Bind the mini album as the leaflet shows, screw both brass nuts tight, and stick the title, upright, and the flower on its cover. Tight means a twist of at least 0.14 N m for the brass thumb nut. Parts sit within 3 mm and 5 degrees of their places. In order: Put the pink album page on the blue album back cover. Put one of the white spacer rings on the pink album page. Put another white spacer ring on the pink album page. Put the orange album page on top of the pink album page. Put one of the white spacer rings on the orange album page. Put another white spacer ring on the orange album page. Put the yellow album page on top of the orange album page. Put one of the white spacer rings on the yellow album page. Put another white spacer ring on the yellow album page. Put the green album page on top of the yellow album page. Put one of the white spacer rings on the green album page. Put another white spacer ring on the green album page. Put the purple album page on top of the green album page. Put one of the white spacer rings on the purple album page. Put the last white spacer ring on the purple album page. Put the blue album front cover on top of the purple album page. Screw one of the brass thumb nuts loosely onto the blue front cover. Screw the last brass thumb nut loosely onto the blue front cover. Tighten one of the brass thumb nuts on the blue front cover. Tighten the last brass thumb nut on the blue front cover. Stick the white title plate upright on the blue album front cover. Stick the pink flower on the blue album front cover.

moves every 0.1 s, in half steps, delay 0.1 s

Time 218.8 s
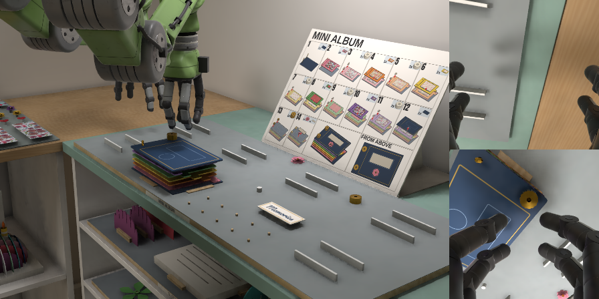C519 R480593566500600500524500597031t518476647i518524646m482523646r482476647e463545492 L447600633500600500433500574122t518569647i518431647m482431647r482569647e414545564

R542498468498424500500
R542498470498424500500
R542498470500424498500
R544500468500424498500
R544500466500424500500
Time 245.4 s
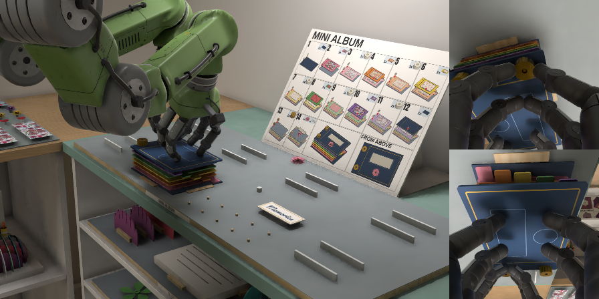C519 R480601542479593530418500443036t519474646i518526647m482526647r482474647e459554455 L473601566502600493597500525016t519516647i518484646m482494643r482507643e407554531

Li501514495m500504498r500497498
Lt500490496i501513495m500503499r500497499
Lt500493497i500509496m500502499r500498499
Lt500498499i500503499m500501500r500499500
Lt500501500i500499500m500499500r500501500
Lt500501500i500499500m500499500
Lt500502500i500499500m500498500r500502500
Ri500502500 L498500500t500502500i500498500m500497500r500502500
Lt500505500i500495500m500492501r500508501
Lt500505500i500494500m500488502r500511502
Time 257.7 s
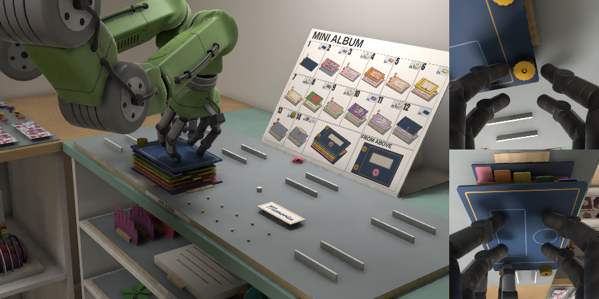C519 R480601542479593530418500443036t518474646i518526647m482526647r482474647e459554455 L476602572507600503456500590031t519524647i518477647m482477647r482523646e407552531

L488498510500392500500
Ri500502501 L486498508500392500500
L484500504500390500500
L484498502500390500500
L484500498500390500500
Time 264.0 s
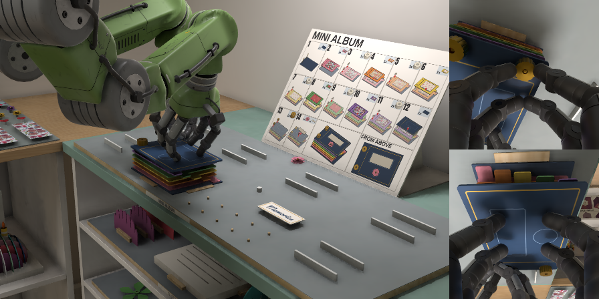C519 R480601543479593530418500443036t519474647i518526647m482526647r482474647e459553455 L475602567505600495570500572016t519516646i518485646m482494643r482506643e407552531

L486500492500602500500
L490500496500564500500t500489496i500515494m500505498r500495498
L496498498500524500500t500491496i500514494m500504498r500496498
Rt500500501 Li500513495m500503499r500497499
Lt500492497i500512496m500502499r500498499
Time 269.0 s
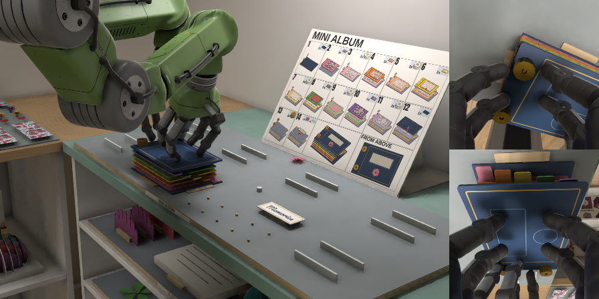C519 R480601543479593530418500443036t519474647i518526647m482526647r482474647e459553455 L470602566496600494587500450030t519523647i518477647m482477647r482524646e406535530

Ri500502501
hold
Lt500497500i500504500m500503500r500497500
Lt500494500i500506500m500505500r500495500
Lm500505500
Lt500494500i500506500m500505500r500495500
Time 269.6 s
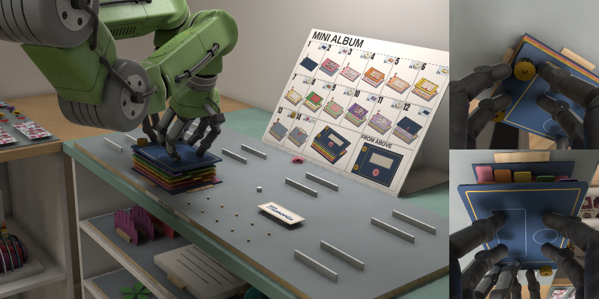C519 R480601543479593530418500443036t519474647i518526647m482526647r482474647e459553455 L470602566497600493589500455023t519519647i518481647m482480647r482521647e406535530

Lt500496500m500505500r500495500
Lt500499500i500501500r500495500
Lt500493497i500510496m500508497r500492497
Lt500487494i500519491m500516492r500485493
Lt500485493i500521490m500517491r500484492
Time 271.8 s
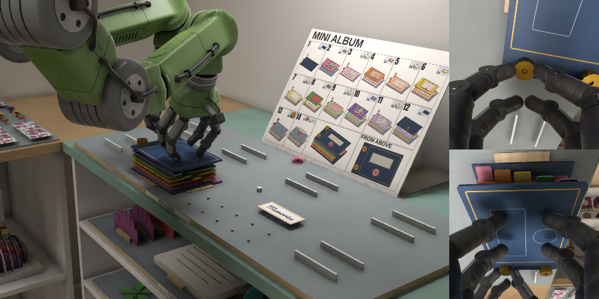C519 R480601543479593530418500443036t519474647i518526647m482526647r482474647e459553455 L469602574495600506421500439016t519516647i518484647m482492643r482508644e406544530

L514498504500608500500r500499499
L514498500502610500500t499492497i500511496m500501500
L514498496500610500500t499493497m500499500r500501500
L514498494500610500500i500510496
L514498492500608500500
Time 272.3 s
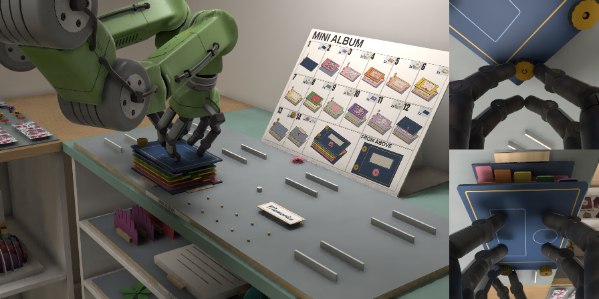C519 R480601543479593530418500443036t519474647i518526647m482526647r482474647e459553455 L473602574502600507406500533016t519516647i518484647m482493643r482508643e406548530

L512498488500608500500i500511496m500501500r500499500
L510498486500610500500t500491497i500514495m500503499r500497499
L506498484500610500500t500490496i500515494m500504498r500496498
L502498484500610500500
L500498482500610500500i500514495m500502499r500498499
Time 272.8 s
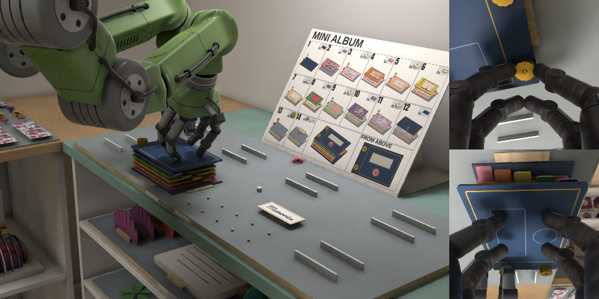C519 R480601543479593530418500443036t519474647i518526647m482526647r482474647e459553455 L476602571507600502476500597016t519516647i518484647m482494643r482507643e407550530

L496498482500610500500i500513495
L494498484500610500500
L492498486500610500500
L490498486500608500500
L486498490500608500500
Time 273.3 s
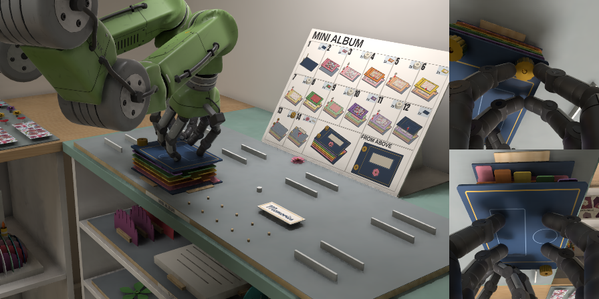C519 R480601543479593530418500443036t519474647i518526647m482526647r482474647e459553455 L475602567505600495569500572016t519516647i518484647m482494643r482507643e407552530

L486498492500602502500
L490498496500566502500
hold
Ri500503500 L498498498500504500500
hold
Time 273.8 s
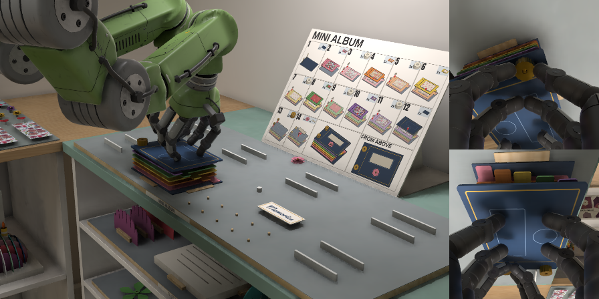C519 R480601543479593530418500443036t519474647i518526647m482526647r482474647e459553455 L473602566501600493598500522016t519516647i518484647m482494643r482507643e407553531

Lt499492497i500511496
Lt500497499i500504499m500501500r500499500
Ri500502501 Lt500501500i500499500m500499500r500501500
Lt500501500i500499500m500498500r500502500
Lt500502500i500498500m500498500r500502500
Lt500502500i500498500m500497500r500503500
Rt499499500 Lt500506500i500495500m500492501r500507501
Ri500502502 Li500494499m500489502r500511502
Lt499504500m500489503r500511503
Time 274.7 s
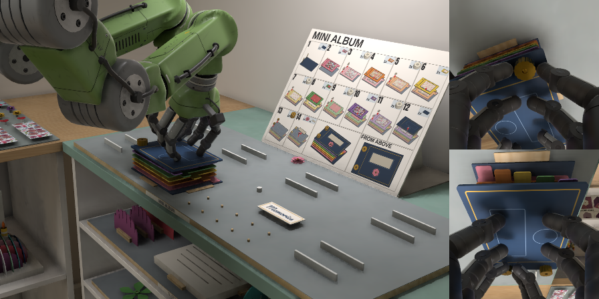C519 R480601543479593530418500443036t518474647i518526646m482526647r482474647e459553455 L473602566501600493598500522026t519521647i518480647m482488643r482513644e407553531

Li500498499m500491502
Rt501500500 Li500499500m500494502r500505502
Ri500503501
hold
Lr500501500
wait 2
L504498502500456500500
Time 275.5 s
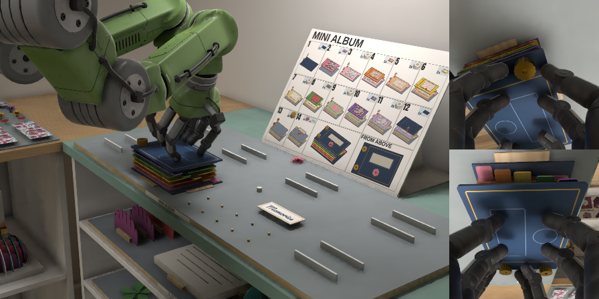C519 R480601543479593530418500443037t519473647i518526647m482526647r482474647e459553455 L473602566501600493598500522032t518524647i518476647m482477647r482523647e407553531

L510498504500412500500
L512498506500392500500
L512498510500390498500
L508498512502390500500
L506498514502392500500
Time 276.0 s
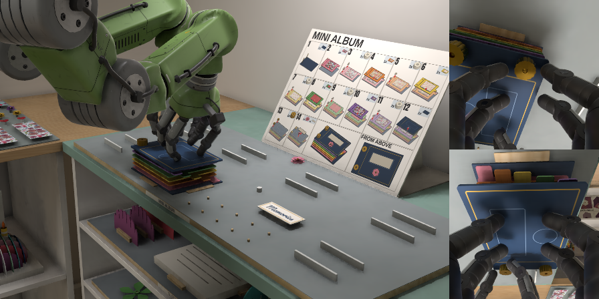C519 R480601543479593530418500443037t519473647i518526647m482526647r482474647e459553455 L475602568506600495560501580032t518524647i518476647m482477647r482523647e407551531

L502500514500392500500
L498500514500390500500
Ri500503500 L496498514500390500500
L494498514500392500500
L490500512502392500500
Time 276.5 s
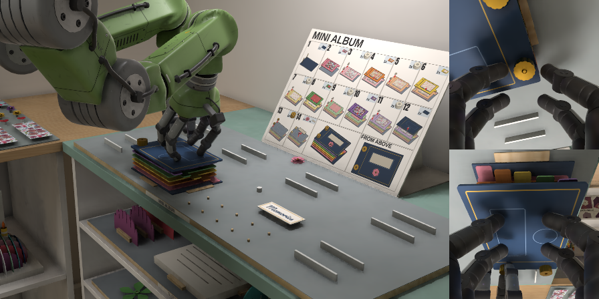C519 R480601543479593530418500443037t519473647i518526647m482526647r482474647e459553455 L476602572507600502465500594032t518524647i518476647m482477647r482523647e407549530

L488498510502390500500
Ri500503501 L486500506500390500500
L484498504500392498500
Rt499501500 L482500500500392500500
L484498498500390500500
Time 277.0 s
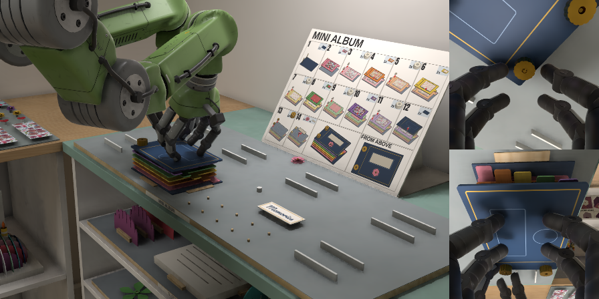C519 R480601543479593530418500443037t519474646i518526646m482526647r482474647e459553455 L473602575502600507402500521032t518524647i518476647m482477647r482523647e406545530

L484498496500390500500
Ri500503502 L486498492500390500500
Rt501499500 L486500488500392500500
L488500486500392500500
L490500486500390500500
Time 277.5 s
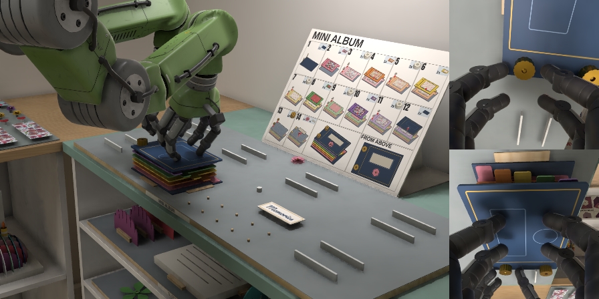C519 R480601543479593530418500443036t518474646i518526647m482526647r482474647e459553455 L469602573495600505429500429032t518524647i518476647m482477647r482523647e406540530

L494498484500390500500
Ri500503501 L498498482500390500500
L500498482500392500500
L504498484500392500500
L506500486500390500500
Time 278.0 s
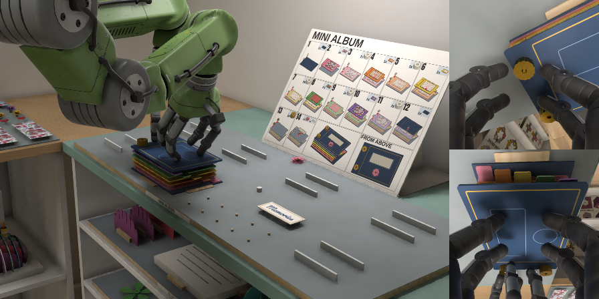C519 R480601543479593530418500443037t519474646i518526647m482526647r482474647e459553455 L467602569493600499522500402032t518524647i518476647m482477647r482523647e406534530

L510500488500390500500
Ri500502501 L510502490500398500500
L508502492500436500500
L502500496500476500500
hold
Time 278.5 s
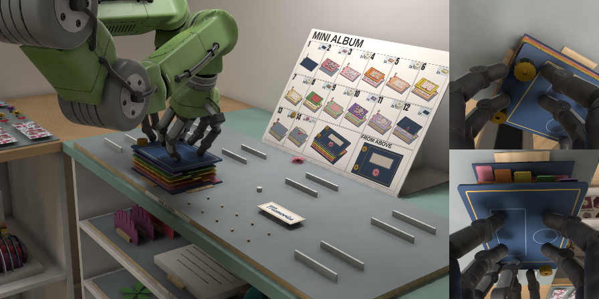C519 R480601543479593530418500443037t519474646i518526647m482526647r482474647e459553455 L470602566496600494589500454032t518524647i518476647m482477647r482523647e407530530

hold
hold
hold
Lt500493500i500505500m500506500r500494500
Lt500488500i500511500m500511500r500489500
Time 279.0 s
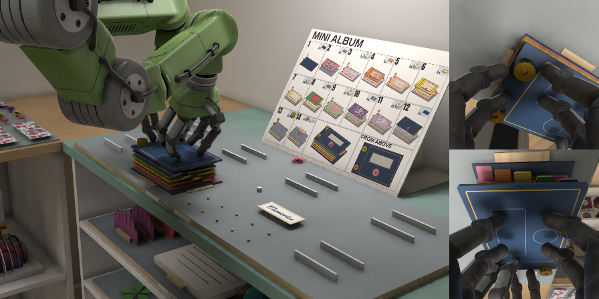C519 R480601543479593530418500443037t519474646i518526647m482526647r482474647e459553455 L470602566496600493589500455032t518524647i518476647m482477647r482523647e407530531

Lt500495499i500506499m500506499r500494499
Lt500487495i500519493m500519493r500481493
Lt500479488i500530484m500529484r500471484
Lt500473485i500536479m500533479r500467479
Lt500473485i500536478m500526483r500474483
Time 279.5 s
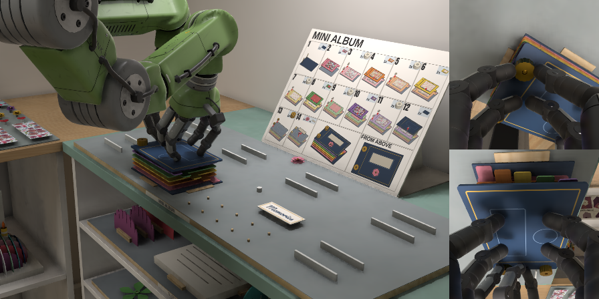C519 R480601543479593530418500443037t519474646i518526647m482526647r482474647e459553455 L470602566496600493589500455015t518515646i518485645m482494642r482506642e407530530

Lt500472485i500537478m500526483r500474483
Lm500526484r500474484
hold
hold
L494498502500540500500
L490498506500582500500
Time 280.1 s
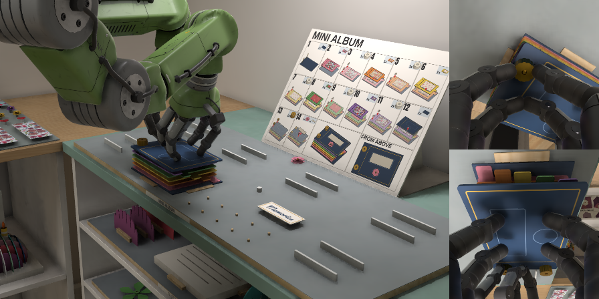C519 R480601543479593530418500443037t519474646i518526647m482526647r482474647e459553455 L470602566496600493589500455014t518514646i518485645m482495642r482505642e407530530

L490496508500600498500
L492498510500594498500
L494498508502560500500
Ri500502500
hold
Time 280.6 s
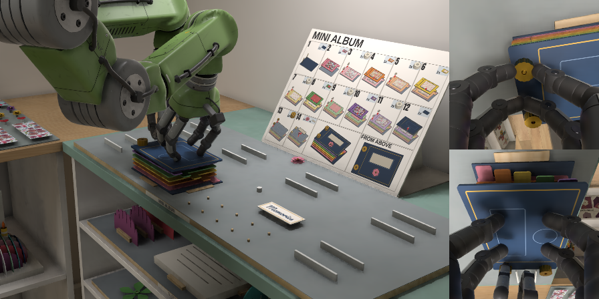C519 R480601543479593530418500443037t519474646i518526647m482526647r482474647e459553455 L468602569493600497538500407014t519514646i518485645m482495642r482505642e407533530

L500496500500500500500
Ri500502501
hold
Rt499500500 L498498500500506498500
Re500500498 L498498504500534498500e498524498
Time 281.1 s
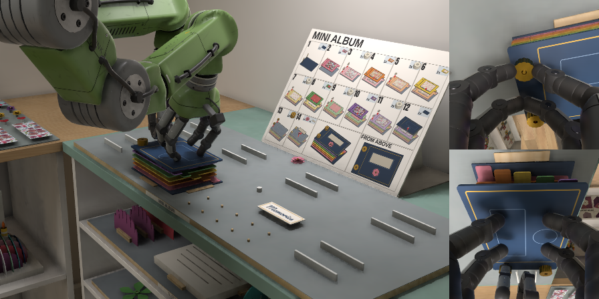C519 R480601543479593530418500443037t519474646i518526646m482526647r482474647e459553455 L468602569493600497536500407014t519514646i518485645m482495642r482505642e407533530

L496498508500560500500
L496496506500548500500
L498496502500520500500
hold
hold
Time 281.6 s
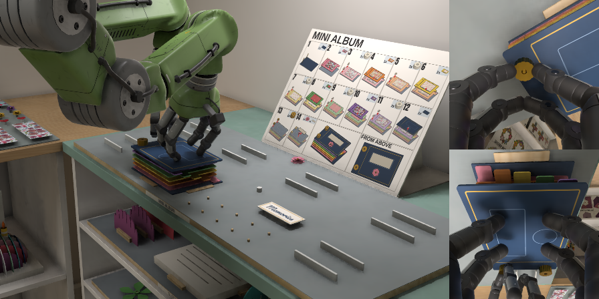C519 R480601543479593530418500443036t518474646i518526646m482526647r482474647e459553455 L467602570493600499506500400014t519514646i518485645m482495642r482505642e406536530

Lt499473486i501538477
Ri500502502 L500498502500516500500
L500498506500544500500
L500498506500548498500
L500498502500526498500
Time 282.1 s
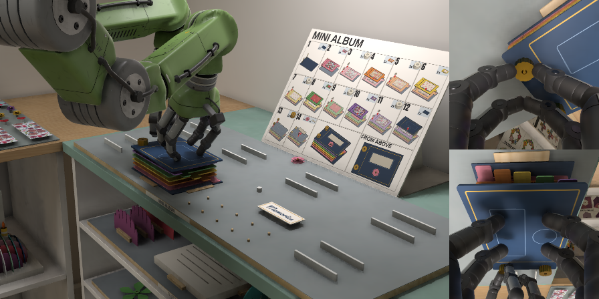C519 R480601543479593530418500443036t518474646i518526647m482526647r482474647e459552455 L468602571492600500492500400014t519515646i518485645m482495642r482505642e407537530

L498498500502508500500i501538477
Ri500503501 Li501538477
Li501538477
L500498500500516500500i502538477
L500498504500542500500i502538477
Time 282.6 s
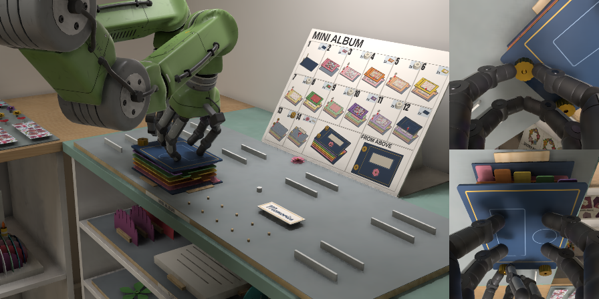C519 R480601543479593530418500443036t518474646i518526647m482526647r482474647e459552455 L468602571493600502480500402014t519515646i518485645m482495642r482505642e406537530

L500498504500546500500i502538477
L500498502500526500500i502538477
Li502538477
Li502538477
Ri500503500 Li502538477
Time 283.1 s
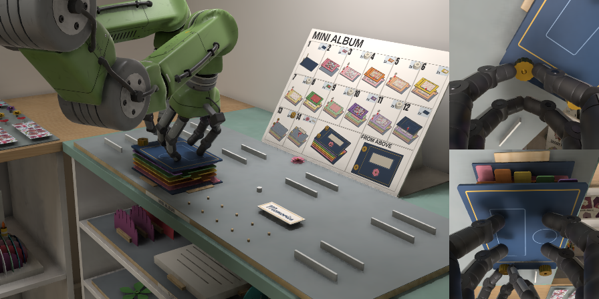C519 R480601543479593530418500443036t518474646i518526647m482526647r482474647e459552455 L468602572493600503457500410014t520514646i518484645m482495642r482505642e406538530

L500498500500514498500i502538477
L502498502500536498500i502538477
L502498504500540500500i502538477
Li502538477
L500496498500506500500i502538477
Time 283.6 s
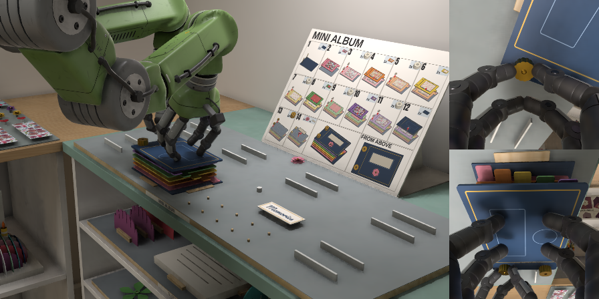C519 R480601543479593530418500443037t518474646i518526646m482526647r482474647e459553455 L468602573494600504441500419014t519514646i518484645m482495642r482505642e406539530

Ri500503502 L498496498i503538477
Li503538477
L500498500500516500500i503538477
L504498502500542500500i503538477
L504498504500546500500i503539476
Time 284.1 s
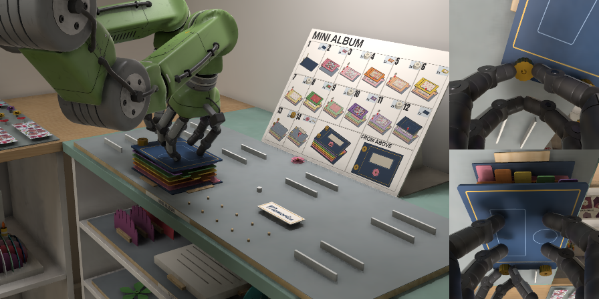C519 R480601543479593530418500443037t518474646i518526647m482526647r482474647e459552455 L468602573494600505436500423014t519514646i518484645m482495642r482505642e406540530

L502498500500528500500i503539476
Li503538476
L498498498t498474486i503539476
Li503539476
L500498500500514500500i503539476
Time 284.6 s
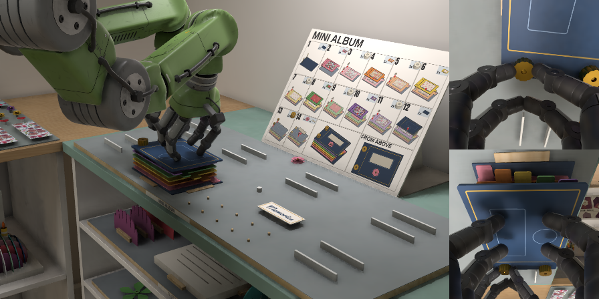C519 R480601543479593530418500443037t518474646i518526647m482526647r482474647e459552455 L469602574495600506422500438014t519514646i518484645m482495642r482505642e406540530

L504498500500536500500i503539476
L504496502500540500500i503539476
L502498500500524498500i504539476
Li504539476
Ri500502501 Li504539476
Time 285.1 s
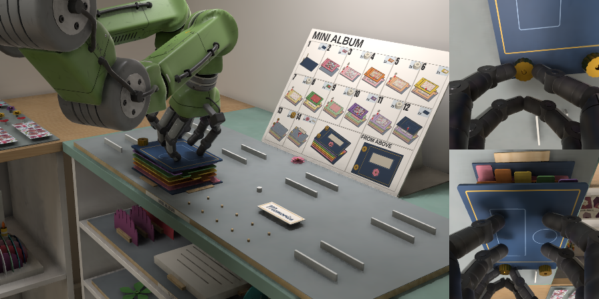C519 R480601543479593530418500443037t518474646i518526647m482526647r482474647e459552455 L470602574497600507411500455014t519514646i518484645m482495642r482505642e406541530

L498498498500502500500i504539476
Li504539476
L500496500500518500500i504539476
L504496500500544500500i504539476
L506498500500550500500i504539476
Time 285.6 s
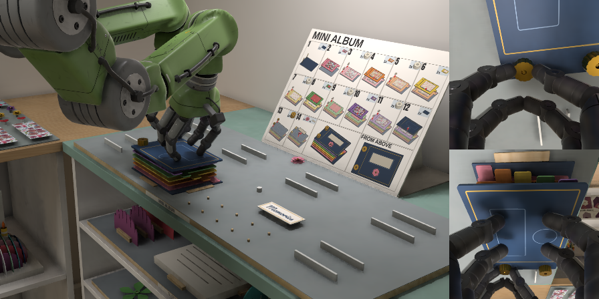C519 R480601543479593530418500443037t518474646i518526647m482526647r482474647e459552455 L470602574497600507408500460014t518514646i518484646m482495642r482505642e406542530

Li504539476
L500498498500510500500i504539476
Ri500503501 L498496504i504538476
Li504538476
Lt500486495i502521491m500514493r500486493
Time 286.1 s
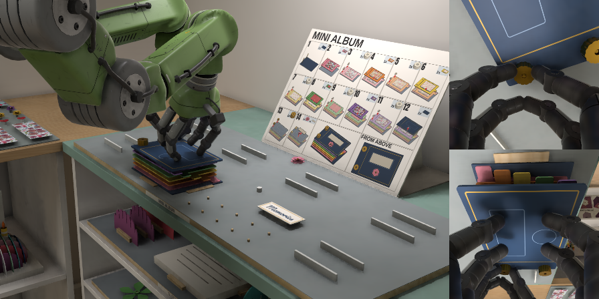C519 R480601542479593530418500443036t518474646i518526647m482526647r482474647e459552455 L471602574499600507402500481013t518514646i518485645m482495642r482505642e406543530

Lt500499500i500500501m500501500r500499500
Lt500501500i500499500m500499500r500501500
Lt500501500i500499500m500499500r500501500
Lt500501499i500499499m500499499r500501499
Lt500502499i500499499m500498499r500502499
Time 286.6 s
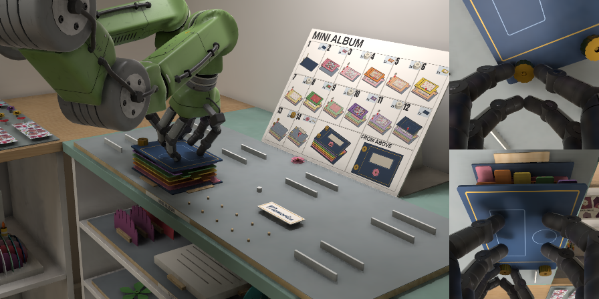C519 R480601542479593530418500443036t518474646i518526647m482526647r482474647e459552455 L471602574499600507402500482019t518517647i518482647m482493643r482507643e406542530

L498500500t500506500i500494500m500490502r500510502
Lt500508500i500493500m500487503r500513503
Lt500505501m500488504r500512504
Lt500501500i500499500m500492502r500508502
Lm500495501
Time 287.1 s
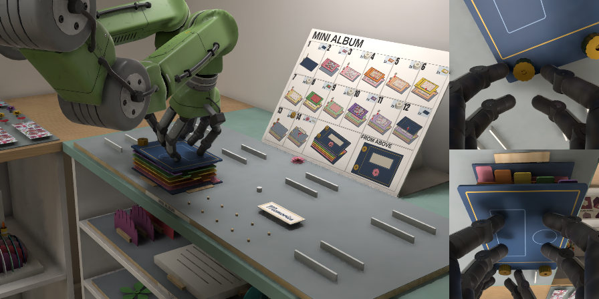C519 R480601542479593530418500443037t518474646i518526647m482526647r482474647e459552455 L471602575499600507402500481033t518524646i518476646m482482645r482518645e406543530

Lm500497501r500503501
hold
hold
hold
hold
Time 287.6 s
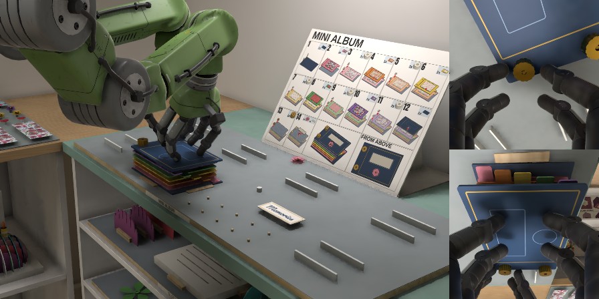C519 R480601542479593530418500443037t518474646i518526647m482526647r482474647e459552455 L471602575499600507402500481031t518523646i518477646m482477647r482523647e406543530

L500498498
hold
hold
hold
Lt500495500i500505500m500506500r500494500
Lt500490500i500510500m500511500r500489500
